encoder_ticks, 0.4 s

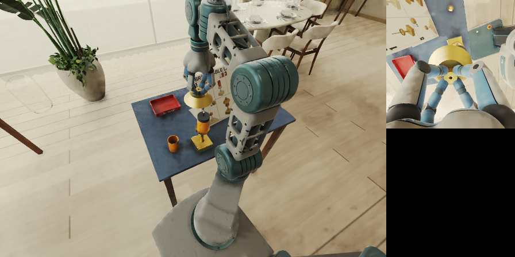R joints 58 -49 -5 90 -1 95 -123, 439 -187 351, 0 0 -100, -41 91 0, 20, tips 0 -20 156, 20 0 157, 0 19 157, -19 0 156. Torso joints 556. Base. Camera 5 121 743, 54 -35 -77, -55 -84 0
2708,1492,1990,3073,2041,3128,653,20,0,-20,156,20,0,157,0,19,157,-19,0,156,556,0,0,2048

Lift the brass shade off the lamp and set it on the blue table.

2650,1516,2119,3036,2067,3035,662,6,0,-7,150,-3,0,144,0,-3,143,2,0,144,556,0,0,2048
